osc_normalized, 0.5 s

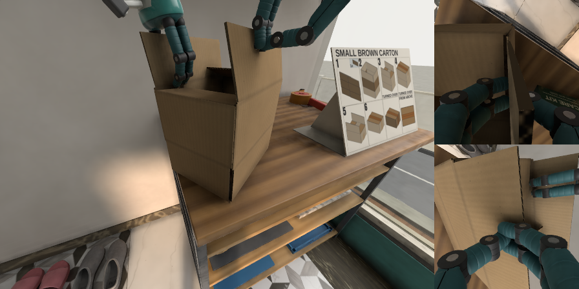R 459 -89 271, 47 51 -72, 49 52 70, 0, tips 0 -4 144, 12 -2 144, -12 2 145. L 541 59 206, 4 -16 -99, 66 74 -10, 0, tips 0 12 144, 12 -4 145, -12 -1 144. Base. Head -3 32. Camera 198 -4 255, 85 -4 -53, -5 -100 0

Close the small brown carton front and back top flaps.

[-0.154, -0.156, 0.039, 0.006, -0.007, 0.001, 1.00, 0.000, 0.009, -0.005, 0.000, -0.008, -0.008, 0.000, -0.014, -0.005, 0.000, 0.000, 0.000, 0.000, 0.000, 0.000, 1.00, 0.000, 0.031, 0.025, 0.000, -0.029, 0.011, 0.000, -0.032, 0.029, 0.000, 0.000, 0.000, 0.000, 0.000]
